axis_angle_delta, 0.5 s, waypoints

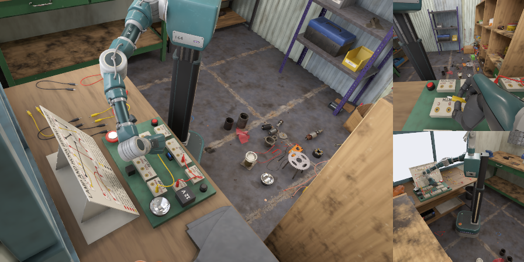R 471 -23 860, -55 -33 -77, -51 86 -1, 1, tips 17 34 107, 18 56 108, 6 45 65, -10 43 57, -22 41 52. Base. Camera 1211 182 1791, -67 -3 -74, -19 97 14

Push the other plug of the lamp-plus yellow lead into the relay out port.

position: 0.4 0.2 0.9; rotation: 0.38 -0.73 -0.57 3.3; gripper: 0.0; thumb: 0.1 0.4 -0.2; index: 0.1 -0.4 -0.2; middle: 0.0 0.0 0.0; ring: 0.0 0.0 0.0; little: 0.0 0.0 0.0
